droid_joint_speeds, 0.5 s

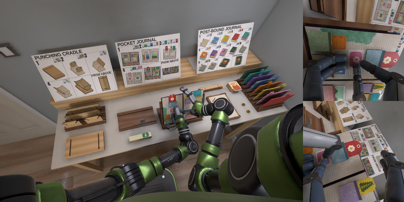R joints 35 -7 111 46 -107 -47, 493 -257 1021, 75 63 -20, 43 -24 87, 126, tips 0 -74 145, 12 73 147, -12 73 147. L joints -71 20 53 -109 -80 -70, 464 -220 946, 90 6 -43, 43 2 90, 27, tips 0 22 130, 12 -21 131, -12 -21 131. Torso joints 712. Base. Camera 99 -15 1704, 52 -9 -85, -18 -98 0

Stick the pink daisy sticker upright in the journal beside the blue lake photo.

[0.03, -0.02, 0.04, 0.01, -0.03, -0.01, 0.00, 0.000, -0.005, -0.001, 0.000, 0.000, 0.000, 0.000, 0.000, 0.000, -0.02, -0.02, 0.05, 0.01, -0.01, -0.03, 0.79, 0.000, 0.000, 0.000, 0.000, 0.000, 0.000, 0.000, 0.000, 0.000, 0.000, 0.000, 0.000, 0.000]
